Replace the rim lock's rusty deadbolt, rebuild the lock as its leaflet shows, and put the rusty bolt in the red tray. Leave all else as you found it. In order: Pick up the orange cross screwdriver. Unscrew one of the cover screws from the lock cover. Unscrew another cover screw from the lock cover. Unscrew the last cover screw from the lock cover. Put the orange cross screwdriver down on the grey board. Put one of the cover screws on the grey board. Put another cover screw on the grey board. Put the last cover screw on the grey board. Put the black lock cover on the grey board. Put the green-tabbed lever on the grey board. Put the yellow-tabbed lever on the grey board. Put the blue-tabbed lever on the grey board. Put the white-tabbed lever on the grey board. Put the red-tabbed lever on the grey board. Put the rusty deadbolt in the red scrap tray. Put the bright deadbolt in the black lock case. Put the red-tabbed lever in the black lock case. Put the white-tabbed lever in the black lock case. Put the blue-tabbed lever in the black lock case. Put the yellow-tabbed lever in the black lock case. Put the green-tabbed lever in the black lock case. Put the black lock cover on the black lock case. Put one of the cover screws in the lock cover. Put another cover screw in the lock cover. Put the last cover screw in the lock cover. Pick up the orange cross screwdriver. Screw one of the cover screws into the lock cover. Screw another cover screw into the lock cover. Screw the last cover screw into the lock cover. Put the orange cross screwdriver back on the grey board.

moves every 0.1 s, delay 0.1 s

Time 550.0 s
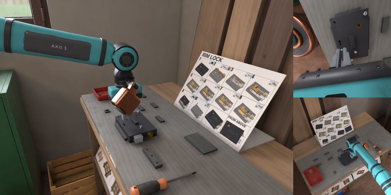C524 R479599424500600500590500543008

R479500537
R482504533
R487509525
R490511517
R494509509
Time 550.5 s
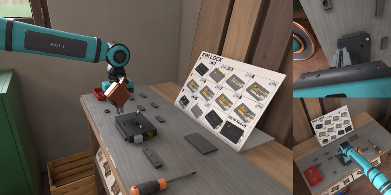C524 R471601439500600499590500543008

R496506504
hold
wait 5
R500499499
hold
hold
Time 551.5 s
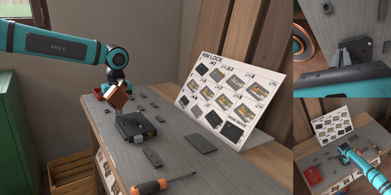C524 R470603440500600500590500543008

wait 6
R499500499
R499501499
R499501499
R499501499
R500501500
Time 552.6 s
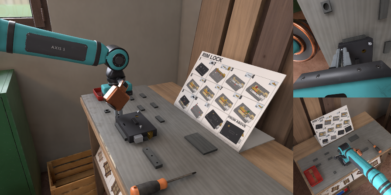C524 R470604440500600500590500543008

R500501500
hold
hold
R499499500
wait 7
R500499499
R500498499
hold
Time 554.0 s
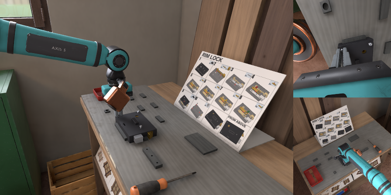C524 R470604440500600500590500543008

R500499499
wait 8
R499499500
hold
R499500500
hold
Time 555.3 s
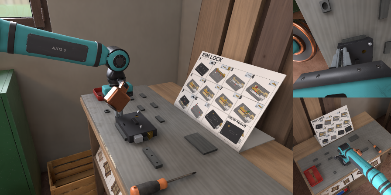C524 R471604440500600500590500543008

R499501500
hold
R499501500
hold
hold
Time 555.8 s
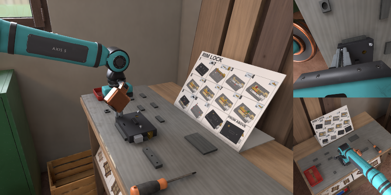C524 R471605440500600500590500543009

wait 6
R499500499
hold
hold
hold
hold
R499500499500500500509
hold
R499500499
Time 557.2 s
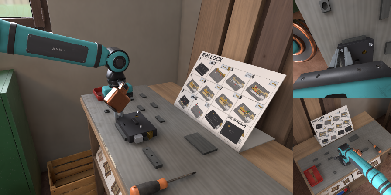C524 R471605440500600500590500543017

hold
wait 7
R499495499
R500491497500500500504
R502486493
R505483488
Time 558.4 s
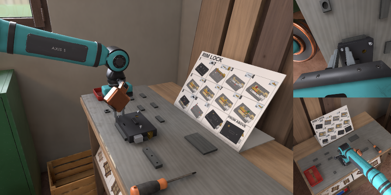C524 R471604440500600500590500543021

R511481476501501500500
R517482464502502501507
R521485455504505501500
R522489450505508502505
R523492449506511502500
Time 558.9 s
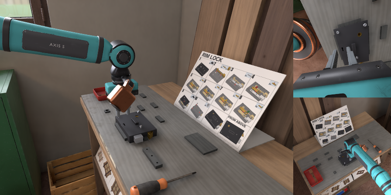C524 R477597427499600503592499540033

R523493450507513502504
R519494454508513502500
R514495458509514501500
R510496466510515500500
R508497474511516499504
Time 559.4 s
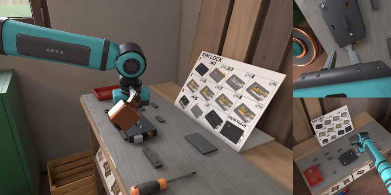C524 R486595406498599516598499521037

R507497479512516498500
R506497480513516497503
R506497479513517497500
R506497478513517497500
R506499477513517498500
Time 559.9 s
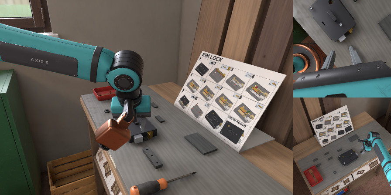C524 R490594396507594535600494495044

R505499476513517498505
R506499476513517498500
R506498477513516498500
R506498478512516497500
R505498478512517497505
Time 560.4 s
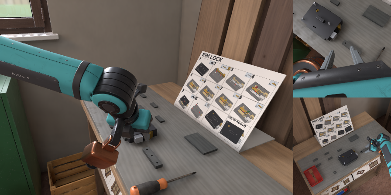C524 R493594386520584550595495469049

R505498478513517497500
R505497478513517497500
R505500479513515495500
R505502480511514491500
R504504481511514489500
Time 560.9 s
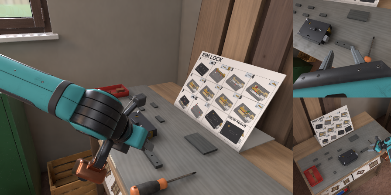C524 R496594376538572558584499446054

R504504482511514488504
R504504481511514487500
R505504481510514487500
R504505480510514487500
R503505480510514488500
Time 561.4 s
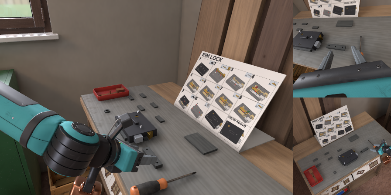C524 R499596368562553558571495429058

R502505479511514488500
R502503479511514488500
R502503478511514487500
R502504478510514487500
R500510480510512488500
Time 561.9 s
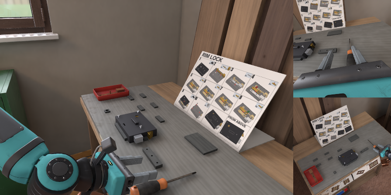C524 R500599358581530550553497416058

R497516482510510488500
R495522488508506488500
R494523493506503489500
R494519497504501492500
R495514498502501495500
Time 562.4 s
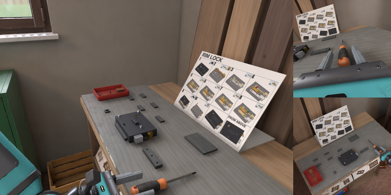C524 R499607352590509543544500410058

R497506499501500497500
R498502500
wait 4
R499499501
R499498502
hold
